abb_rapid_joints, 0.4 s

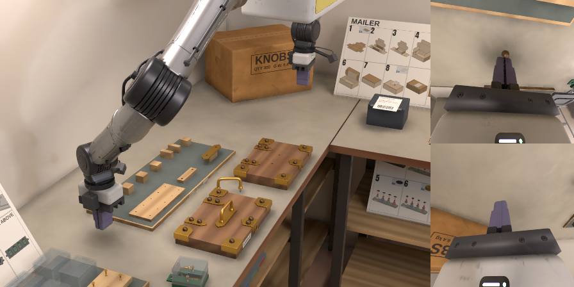R joints 44 82 -123 127 17 -44 77, 119 -400 948, 0 0 -100, -9 100 0, 0. L joints 1 60 -47 88 -128 51 -67, 291 466 844, 0 0 -100, -100 5 0, 2. Torso joints 586. Base. Camera -539 1464 1648, 42 -80 -43, -89 -46 -1
T_ROB_R: MoveAbsJ [44.4,82.1,-123.1,126.8,16.9,-43.6,77.0], vmax, fine, tool0;
T_ROB_R: g_MoveTo 0.0;
T_ROB_L: MoveAbsJ [1.0,60.2,-46.6,88.2,-127.8,50.7,-67.5], vmax, fine, tool0;
T_ROB_L: g_MoveTo 1.6;
Set_torso [586.0];
Set_base [0.0,0.0,0.0];

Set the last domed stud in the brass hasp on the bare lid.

T_ROB_R: MoveAbsJ [44.4,81.8,-122.9,127.1,17.0,-43.8,77.1], vmax, fine, tool0;
T_ROB_L: MoveAbsJ [0.9,60.4,-46.6,88.8,-127.6,50.8,-67.2], vmax, fine, tool0;
T_ROB_L: g_MoveTo 0.2;
